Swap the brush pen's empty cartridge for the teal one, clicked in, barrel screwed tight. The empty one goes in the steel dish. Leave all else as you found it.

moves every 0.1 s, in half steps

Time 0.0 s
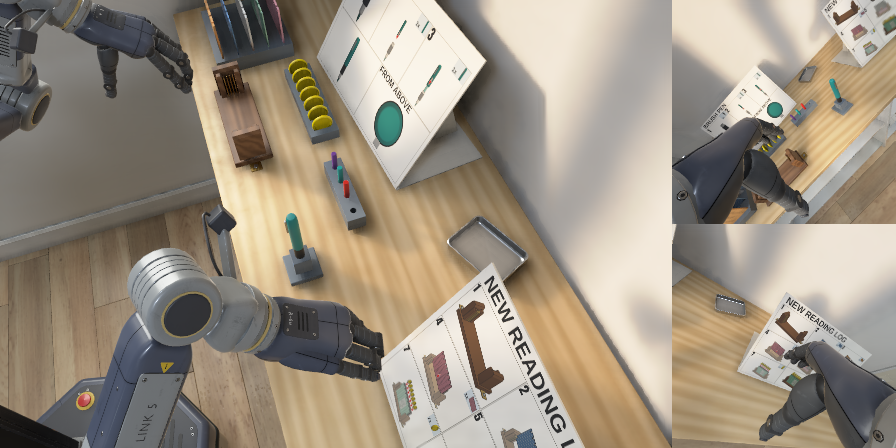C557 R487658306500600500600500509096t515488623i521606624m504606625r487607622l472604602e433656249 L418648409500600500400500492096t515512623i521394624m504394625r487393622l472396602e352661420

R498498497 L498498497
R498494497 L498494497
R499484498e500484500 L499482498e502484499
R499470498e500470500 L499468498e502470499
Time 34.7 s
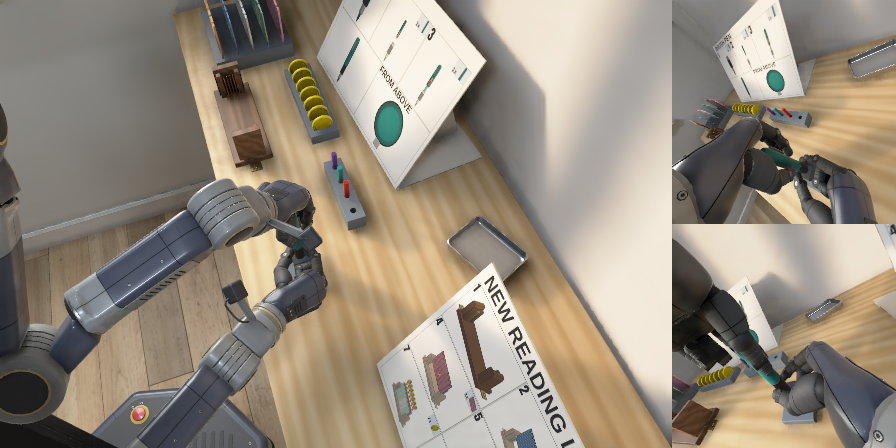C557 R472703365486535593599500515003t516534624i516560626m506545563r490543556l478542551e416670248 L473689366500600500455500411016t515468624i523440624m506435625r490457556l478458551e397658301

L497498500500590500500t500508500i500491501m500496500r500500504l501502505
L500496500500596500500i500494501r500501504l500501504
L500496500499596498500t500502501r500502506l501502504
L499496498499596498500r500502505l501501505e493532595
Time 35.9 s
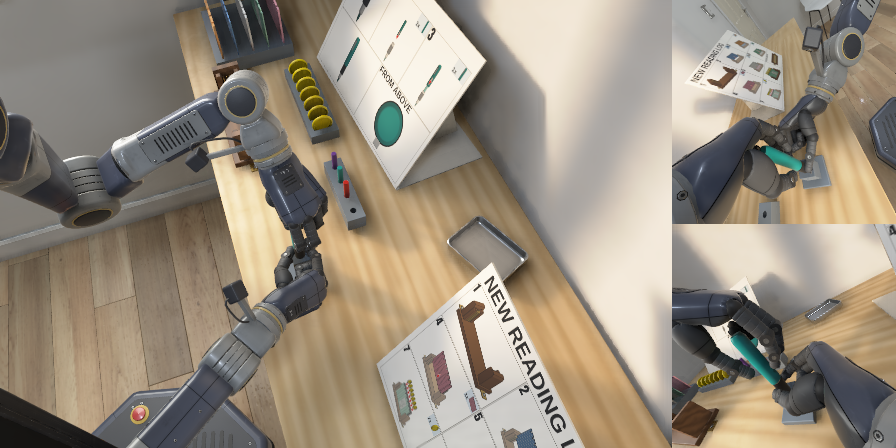C557 R473703365486535593599500515003t516534624i516560626m506545563r490543556l478542551e416670248 L472689366499600500450499587029t515475624i523431625m506431625r490459566l479461559e394665376

L499498498499596498500
L498498497498594501500t500499500m500502500e568442572
L499498496498576501500t500496500i500509500m500505500e558444559
L499498498500552500500e540452545
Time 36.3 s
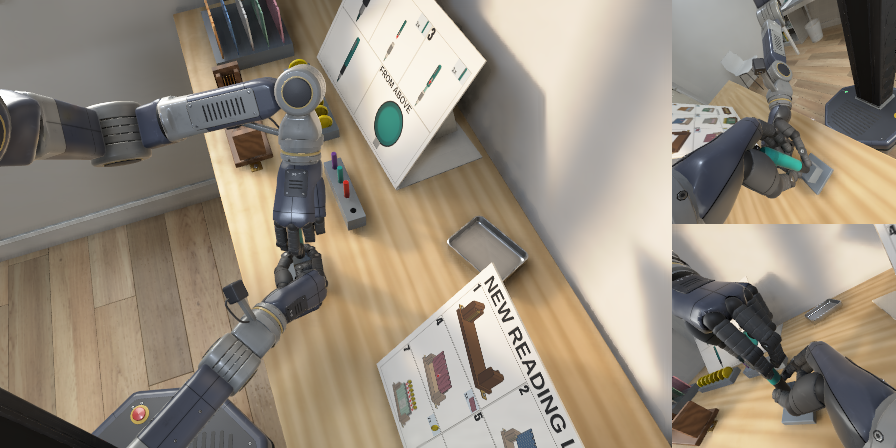C557 R473703365486534593599500515003t516534624i516560626m506545563r490543556l478542551e416670248 L473689366500600500516500599026t515474624i524433625m506433625r490459566l479461559e407653392

L497498500500528500500t500496500i500504500m500505500
Lt500496500i500503500m500505500
L498498497
Lt500496500m500503500
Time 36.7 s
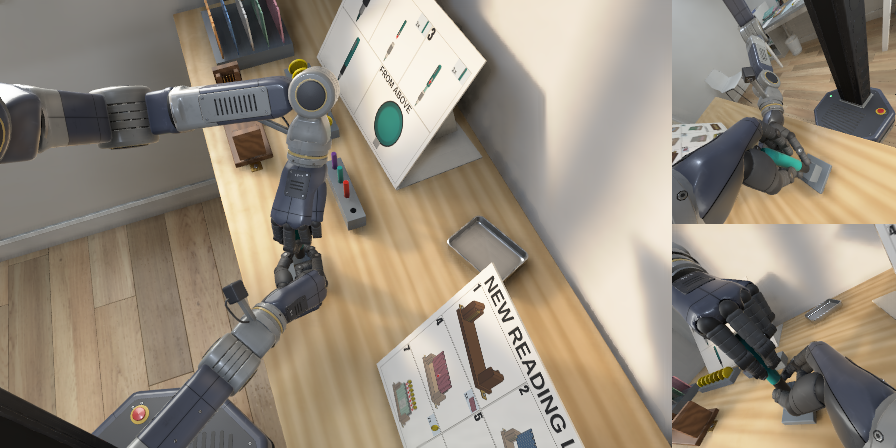C557 R473703365486534593599500515003t516534624i516560626m506545563r490543556l478542551e416670248 L473689366500600500528500596015t515469624i524440625m506439626r490459566l479461559e410650395

Lt500496499m500503499
L499498498500492500500t501487496i499506498m500507497r500500497l500499498e492494509
L499498498500480500500t502480492i498509496m500511494l501500497e481492514
L497498500502454499500t502483494m500510495r500500497l501500497
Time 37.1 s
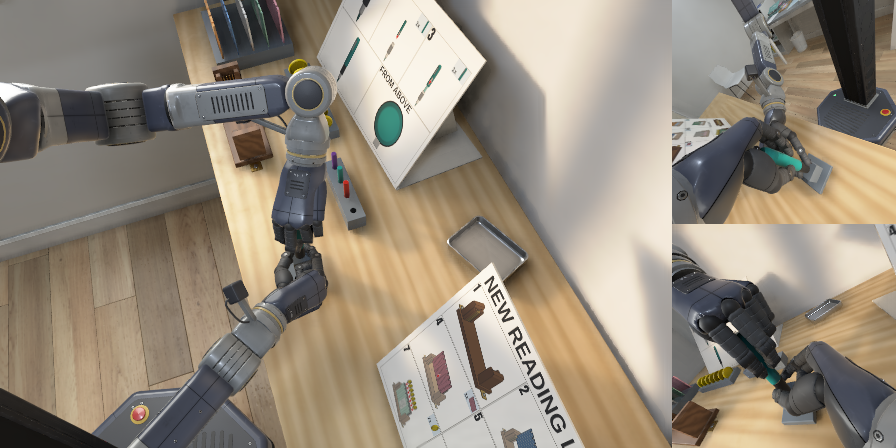C557 R473703365486534593599500515003t516534624i516560626m506545563r490543556l478542551e416670248 L473689366499600500521500598010t515466624i523442625m506440625r490459564l479461558e408649397

L496498498502424499500t502483494i499509497m499511495r500500497l501499498e431534477
L496498498500408500500t502481493i499509497m499512495l501500498
L498498497500406500500t502480492r500500497l500500498
L499498496500406500500t503479492i498510497l500500498e438560409
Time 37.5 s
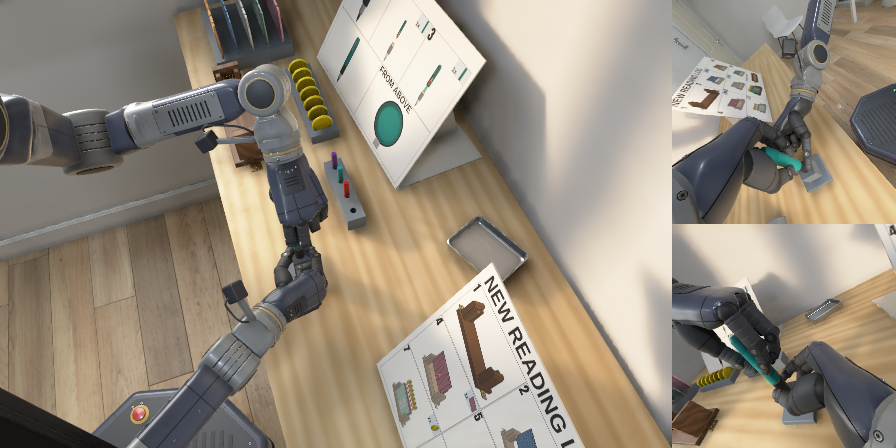C557 R472703365486535593599500515003t516534624i516560626m506545563r490543556l478542551e416670248 L472689366499600500458500591009t515466623i524443624m506441625r490459561l479461555e392658387

L499498498502406499500r500499497l500500498
L499498498502412499500t503481493i498509497l500499498
L498500497500422500500t503484494i498507497m500509496r500499497l500499498
L499500498500430500500t502488496i498505498m500507497
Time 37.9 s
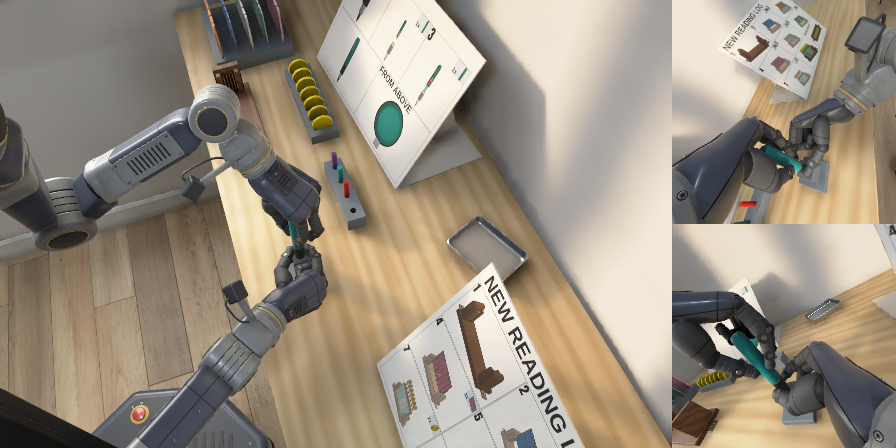C557 R472703365486534593599500515003t516534624i516560626m506545563r490543556l478542551e416670248 L472689366500600499411501546009t515465623i524443625m506441625r490458558l479460552e384670360

L500496500503442500500t502490497m500506497r500499498l500499499
L500496497503454500500t502491498i498504499m500506498l500499499e550500356
L496500495501460502500r499499499
L495502496501462502500e507488432
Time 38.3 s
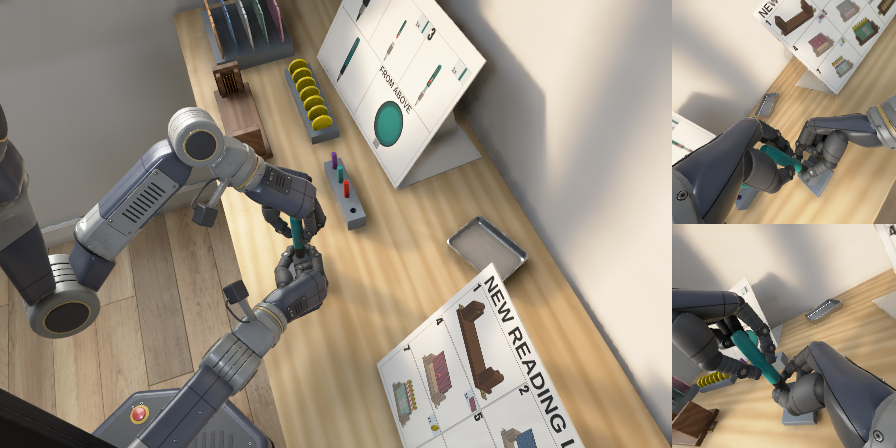C557 R473703365486534593599500515003t516534624i516560626m506545563r490543556l478542551e416670248 L473689366501600499400501508011t515466624i524442625m507440625r490458556l478458551e393671329

L496502498501448502500t502492498m499505498e488486450
L496502498501426502500t502494498i499503499m499504498e481480437
L496502498501412502500t502496499r500500501
L498500497501406502500i500502499m500503499l501500501
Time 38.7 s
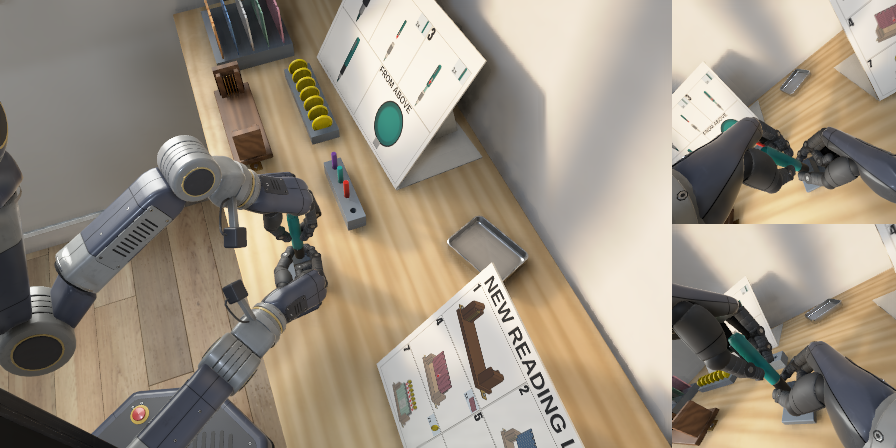C557 R472703366486535593599500515003t515534624i516560626m506545563r490543556l478542551e416670248 L472689366500600499410500457011t515467624i523442625m506441625r490457556l478458551e390666314

L499500498501404502500t501493498i500503499m500503499e532450409
L497500500501404502500t501490497i499504498m500504498
L499500498502422499500t501495499i499502499m500502499
L500498500503452500500t500501500i499500500m500501500l500500499
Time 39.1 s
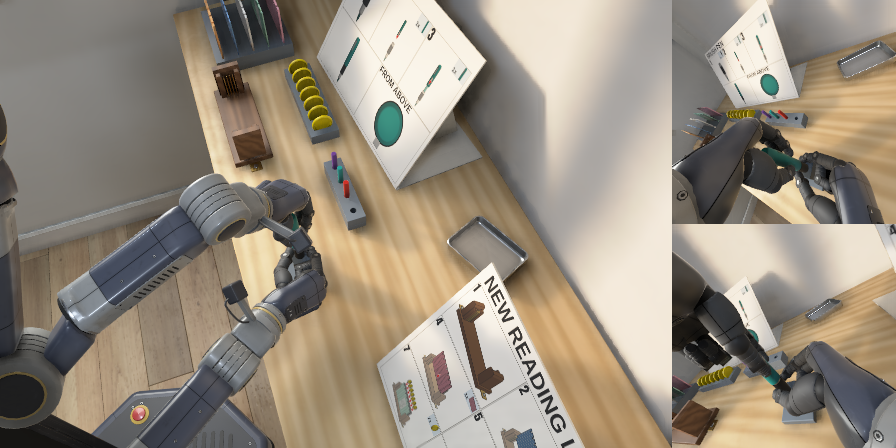C557 R472703365486534593599500515003t515534624i516560626m506545563r490543556l478542551e416670248 L472689366500600499457499410011t515467624i524442625m506441625r490457557l479458552e399655297

L498500501503480500500t500502500i500498500m500499500
L498500501500500500500t500503500i500497500m500497500
L497502500500528500500t501503500i500496500m500495500
L496502498500564500500t500507500i500492500m500492500r500500502l500501501
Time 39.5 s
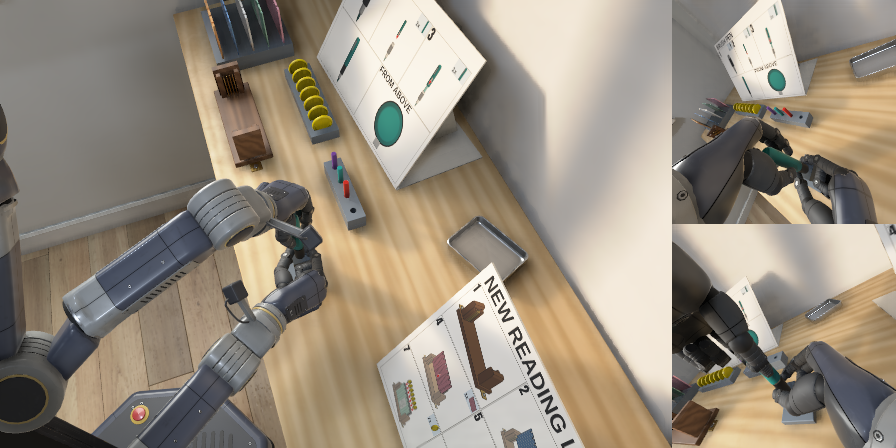C557 R473703365486534593599500515003t516534624i516560626m506545563r490543556l478542551e416670248 L472689366500600500457500410018t515471624i523439625m506438625r490457557l478458551e399655297

L499498498500588500500r500502503l501503503
L500496500500596500500t500503500r500503504l501502505
L500498500500596500500r500502504e477548594
L500498500499596498500r500502503l500500502
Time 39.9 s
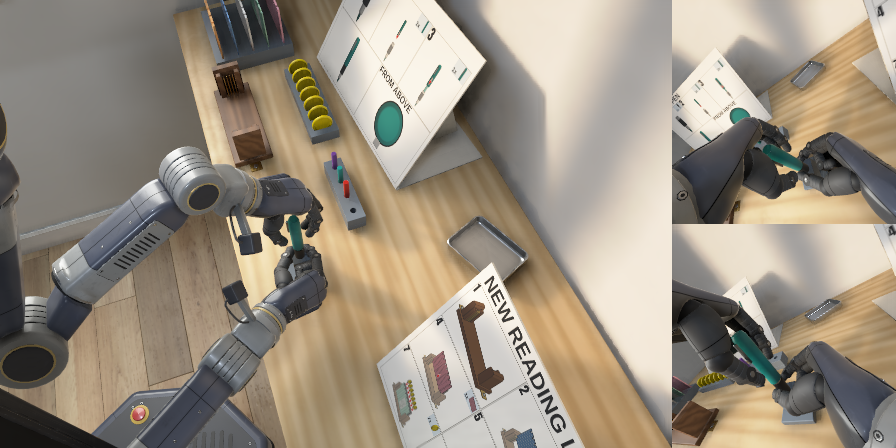C557 R473703365486534593599500515003t516534624i516560626m506545563r490543556l478542551e416670248 L472689366499600500409499458029t515476624i523432625m506432625r490460561l479461555e390666314

L499498498499596498500r500500502l500500502
L498496497499596498500r500500502
L498498497498596501500r500500502
L497498500498596501500r500500502l500500502
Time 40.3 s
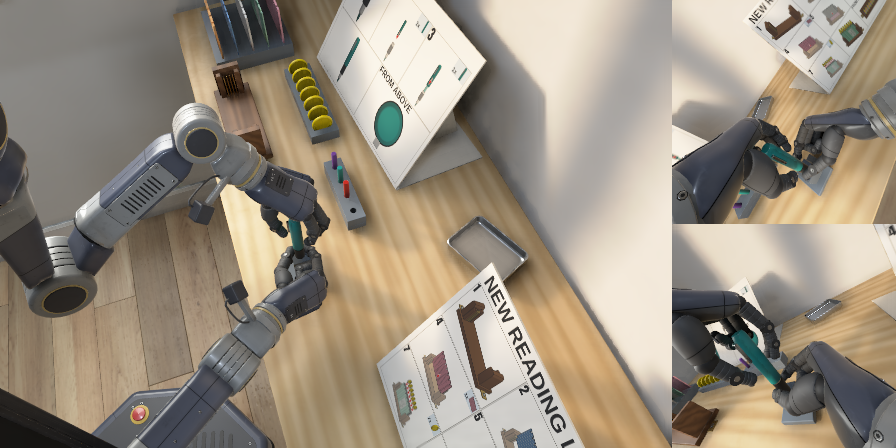C557 R473703365486534593599500515003t516534624i516560626m506545563r490543556l478542551e416670248 L473689366500600501404500529029t515475624i523432625m506432625r490461564l478461557e389672344

L497498500498594501500
L496500498498594501500r500499501
L496500498498596501500r500499501l501500501e534456627
L496498498497596500500
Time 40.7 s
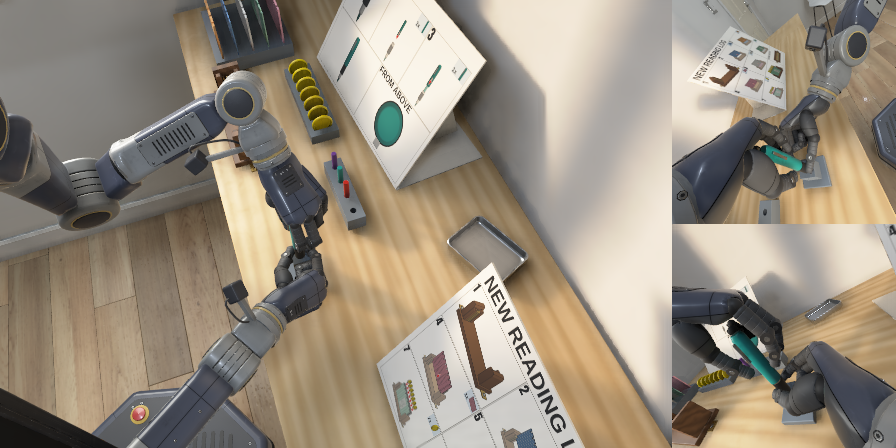C557 R473703365486535593599500515003t516534624i516560626m506545563r490543556l478542551e416670248 L473689366500600501448499585029t515475624i523432625m506432625r490460566l478461559e393665375

L496500498498594501500
L499500498498594501500e568444572
L499498498498580501500t500495500i500507500m501504500e560442565
L497498500500556500500i500509500e541450549
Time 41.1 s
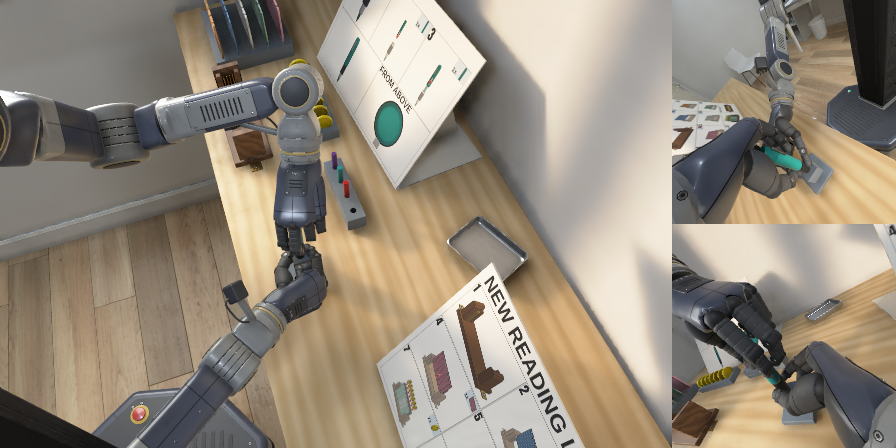C557 R473703365486534593599500515003t516534624i516559626m506545563r490543556l478542551e416670248 L473689366500600500514500599027t515474624i523433625m506433625r490460566l479461559e406653392

L497498500500532500500t500495500i500504500m500504500
L496498498500514500500t500496500i500503500m500505500e511484512
Lt500496500
Lt500496500m500504500
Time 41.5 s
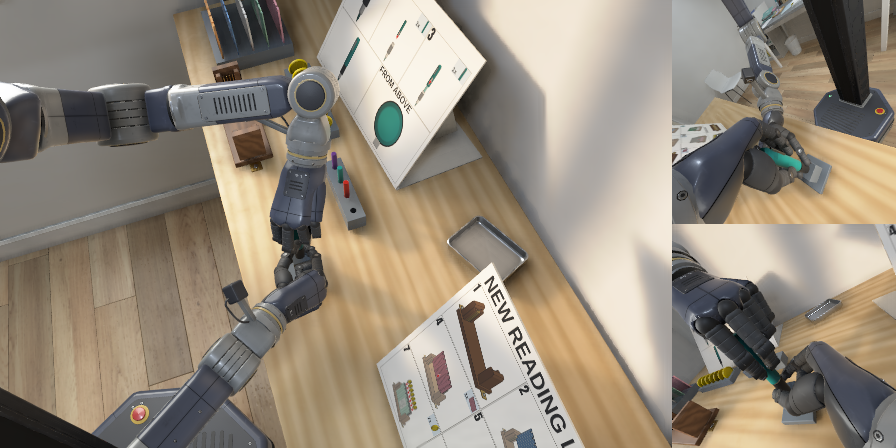C557 R473703365486534593599500515003t516534624i516560626m506545563r490543556l478542551e416670248 L472689366500600500529500596015t515469624i524440625m506438625r490460566l479461559e410649396

Lt500491497i499503499m500504498r500500499l500500499
L499498498500492500500t501484494i499507497m499507496r500500497l500500497
L499498498500482500500t501487495i499505498m499506497e484496509
L499498498500460500500t502486495i499506498m499507497r500500497l501500497e463504507
